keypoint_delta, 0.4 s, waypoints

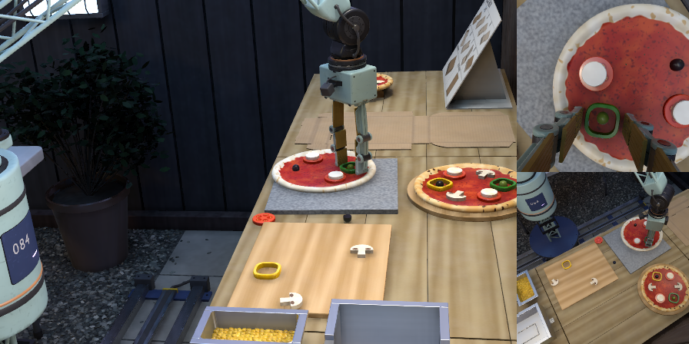R 169 736 1791, 0 100 0, -57 0 82, 64. Camera 780, -3 39 92, 100 8 0

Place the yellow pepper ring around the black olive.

R500488499504499492495499508
